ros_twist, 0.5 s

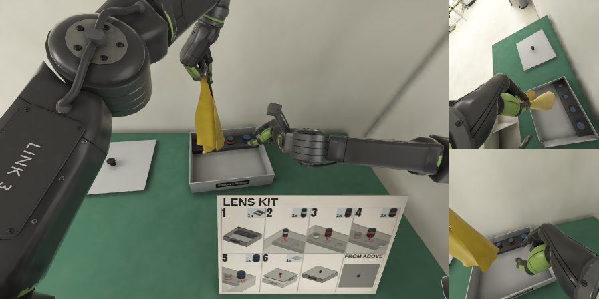R 521 -112 221, 34 61 -72, 88 -48 1, 16, tips 16 25 124, 16 69 125, 6 43 73, -10 40 65, -21 39 59. L 583 33 390, 13 -27 -95, 26 -92 30, 0, tips 12 -39 125, 18 -53 126, 7 -45 63, -10 -43 56, -22 -42 51. Base. Camera 104 -5 620, 68 -2 -73, -3 -100 0

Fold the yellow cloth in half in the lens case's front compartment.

right_twist: {linear: {x: -0.059, y: 0.076, z: 0.018}, angular: {x: 0.05, y: -0.01, z: -0.71}}
right_gripper: {position: 0.022}
right_thumb: {thumb_x: 0.000, thumb_y: 0.000, thumb_z: 0.000}
right_index: {index_x: 0.000, index_y: 0.000, index_z: 0.000}
right_middle: {middle_x: 0.000, middle_y: 0.000, middle_z: 0.000}
right_ring: {ring_x: 0.000, ring_y: 0.000, ring_z: 0.000}
right_little: {little_x: 0.000, little_y: 0.000, little_z: 0.000}
left_twist: {linear: {x: 0.000, y: 0.000, z: 0.000}, angular: {x: 0.00, y: 0.00, z: 0.00}}
left_gripper: {position: 0.000}
left_thumb: {thumb_x: 0.000, thumb_y: 0.000, thumb_z: 0.000}
left_index: {index_x: 0.000, index_y: 0.000, index_z: 0.000}
left_middle: {middle_x: 0.000, middle_y: 0.000, middle_z: 0.000}
left_ring: {ring_x: 0.000, ring_y: 0.000, ring_z: 0.000}
left_little: {little_x: 0.000, little_y: 0.000, little_z: 0.000}
cmd_vel: {linear: {x: 0.000, y: 0.000}, angular: {z: 0.000}}
